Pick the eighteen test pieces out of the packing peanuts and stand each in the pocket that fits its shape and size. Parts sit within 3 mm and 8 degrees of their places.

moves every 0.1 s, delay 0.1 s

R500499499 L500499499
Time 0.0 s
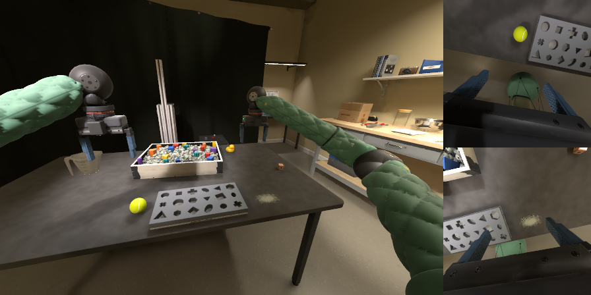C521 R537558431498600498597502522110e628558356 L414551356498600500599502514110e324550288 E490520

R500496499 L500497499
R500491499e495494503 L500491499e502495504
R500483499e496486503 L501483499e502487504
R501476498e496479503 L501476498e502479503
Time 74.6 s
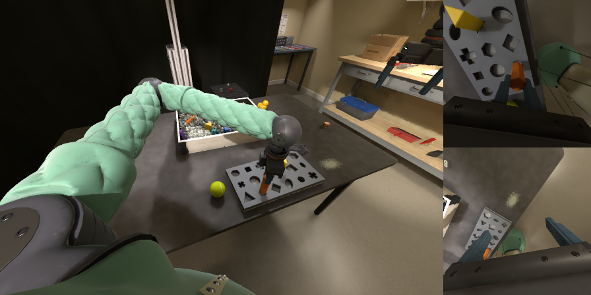C543 R646549375497600499593502463110e678549262 L540617330500600502479502402026e432559390 E524542

hold
hold
hold
hold
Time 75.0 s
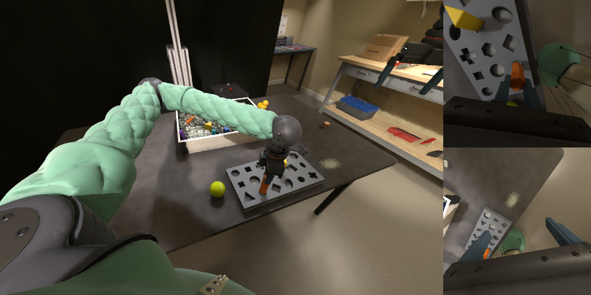C543 R646549375497600499593502463110e678549262 L540617330500600502479502402026e432559390 E524542

hold
hold
hold
hold
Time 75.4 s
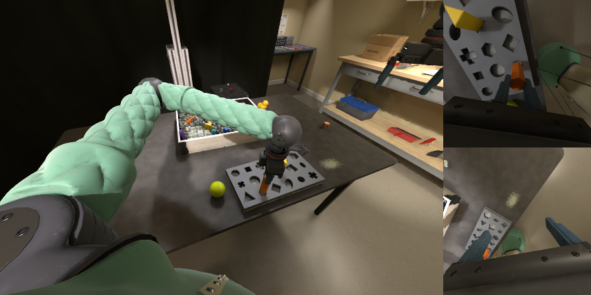C543 R646549375497600499593502463110e678549262 L540617330500600502479502402026e432559390 E524542

hold
hold
hold
hold
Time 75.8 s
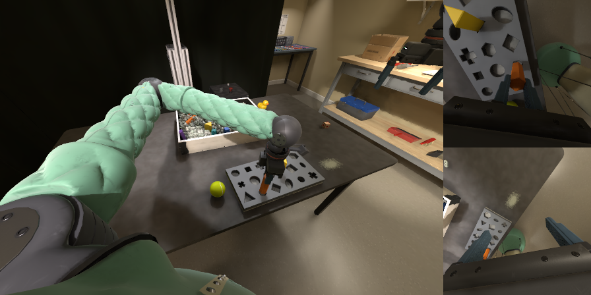C543 R646549375497600499593502463110e678549262 L540617330500600502479502402026e432559390 E524542

hold
hold
hold
hold
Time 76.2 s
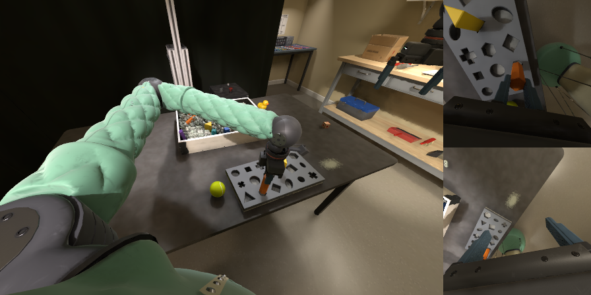C543 R646549375497600499593502463110e678549262 L540617330500600502479502402026e432559390 E524542

hold
L498500499499500499500
L498501498
L498502499
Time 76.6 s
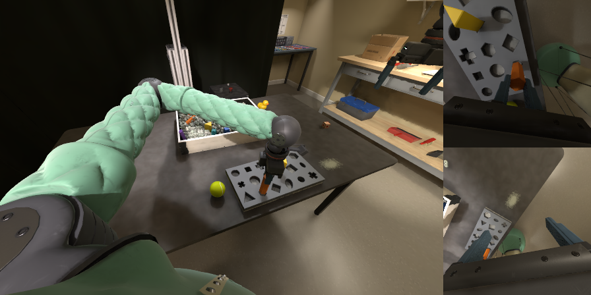C543 R646549375497600499593503463110e678549262 L540617330501600501479501402026e431560390 E524542

L499503499
L499504499
L499505499
L499505500500500499500
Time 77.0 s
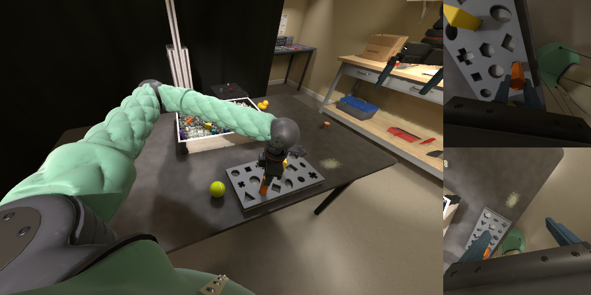C543 R646549375497600499593502463110e678549262 L540619330501600501479501402026e431561390 E524542

L499505500
L498504499
L498504499
L499504499
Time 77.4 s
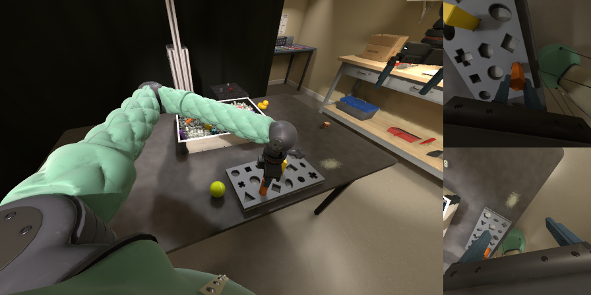C543 R646549375497600499593502463110e678549262 L540621330502600501479501402026e430563390 E524542

L499504499
L499504499
L498504499
hold
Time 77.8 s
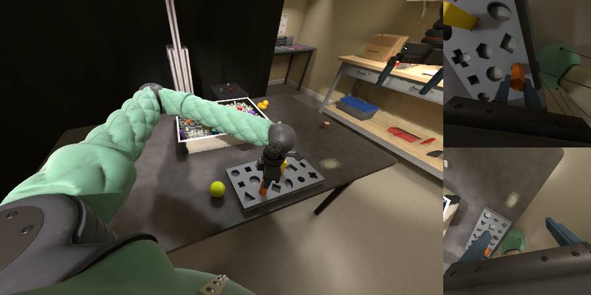C543 R646549375497600499593502463110e678549262 L540624330502600501479501402026e430564390 E524542

L498500499500500500515
L498499499500500501508
hold
L499499500
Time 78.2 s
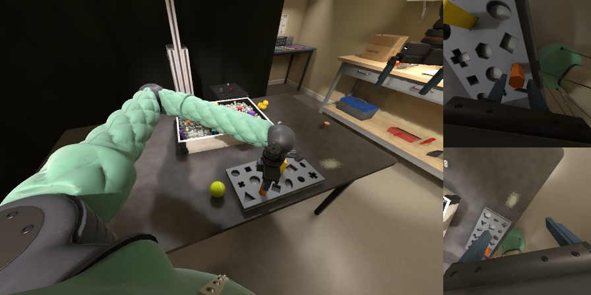C543 R646549375497600499593502463110e678549262 L540624330502600501479501402035e430565390 E524542

hold
hold
hold
hold
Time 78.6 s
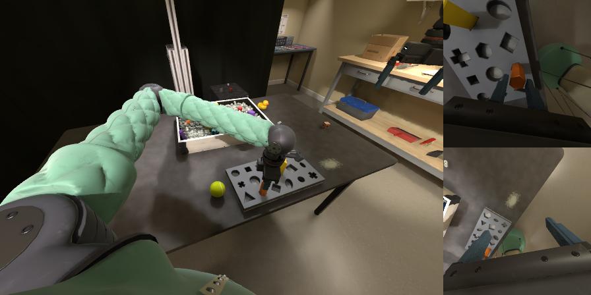C543 R646549375497600499593502463110e678549262 L540624330501600501479501402034e430565390 E524542

hold
hold
hold
hold
